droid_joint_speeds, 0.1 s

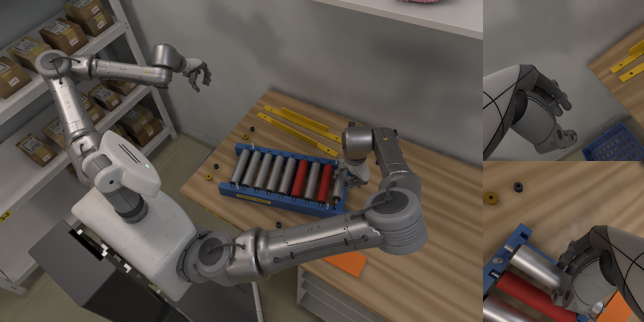R joints 102 74 -115 93 -74 67 -78, 585 -313 110, -17 50 -85, 27 -80 -53, 26, tips 15 30 134, 26 72 135, 7 72 135, -11 46 60. L joints 102 88 -101 126 68 -56 70, 621 322 222, 0 0 -100, -100 0 0, 30, tips 15 -27 134, 26 -74 135, 7 -74 135, -11 -43 71. Torso joints 630. Base. Camera -41 -505 1103, 41 43 -80, 59 -80 -12

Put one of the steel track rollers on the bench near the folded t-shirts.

[0.04, 0.07, -0.05, -0.11, -0.01, 0.09, -0.08, 0.89, 0.000, 0.000, 0.000, 0.000, 0.000, 0.000, 0.000, 0.000, 0.000, 0.000, 0.000, 0.000, 0.01, 0.00, 0.00, 0.00, 0.01, -0.01, 0.00, 0.70, 0.000, 0.000, 0.000, 0.000, 0.000, 0.000, 0.000, 0.000, 0.000, 0.000, 0.000, 0.000, -0.005, 0.000, 0.000, 0.00]
